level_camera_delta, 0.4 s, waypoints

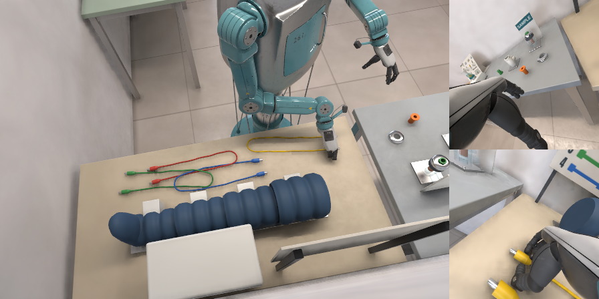R 374 1132 533, 22 97 1, 4 0 -100, 16, tips 17 25 106, 17 68 108, 6 44 75. L 574 995 821, 0 100 0, -70 0 71, 96, tips 15 12 123, 21 -106 124, 4 -106 125. Base. Camera 1928, -6 90 44, 100 7 0

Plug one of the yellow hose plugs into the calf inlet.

R500501500500500500493t501505500i500495500m500500501 L500500500 B500500500
